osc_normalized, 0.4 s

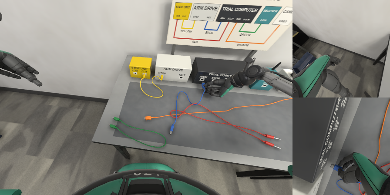R 541 -332 59, 45 78 -42, -9 -43 -90, 4, tips 18 50 120, 23 72 128, 3 66 127, -10 40 66, -21 39 59. L 416 403 240, 4 -32 -95, -69 -70 21, 96, tips 15 12 123, 21 -106 124, 4 -106 125, -13 -107 122, -28 -104 102. Base. Head 0 49. Camera 114 0 526, 59 0 -80, 0 -100 0

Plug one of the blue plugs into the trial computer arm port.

[0.129, -0.025, -0.032, -0.101, 0.001, 0.026, 1.00, 0.000, 0.000, 0.000, 0.000, 0.000, 0.000, 0.000, 0.000, 0.000, 0.000, 0.000, 0.000, 0.000, 0.000, 0.000, 0.000, 0.000, 0.000, 0.000, 0.000, 0.000, -1.00, 0.000, 0.000, 0.000, 0.000, 0.000, 0.000, 0.000, 0.000, 0.000, 0.000, 0.000, 0.000, 0.000, 0.000, 0.000, 0.000, 0.000, 0.000, 0.000, 0.000]
